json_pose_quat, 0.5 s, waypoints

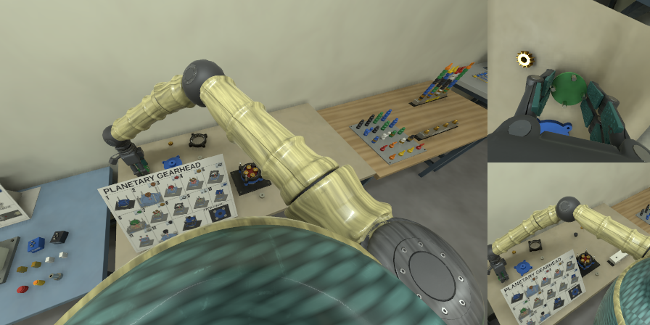R 783 256 40, 0 0 -100, 100 4 0, 56. Base. Head -21 53. Camera 120 -27 788, 55 -22 -80, -37 -93 0
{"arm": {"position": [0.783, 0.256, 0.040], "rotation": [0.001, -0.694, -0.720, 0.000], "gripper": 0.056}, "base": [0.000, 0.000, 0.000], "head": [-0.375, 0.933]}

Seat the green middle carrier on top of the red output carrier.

{"arm": {"position": [0.760, 0.086, 0.099], "rotation": [0.001, -0.698, -0.716, -0.002], "gripper": 0.047}}
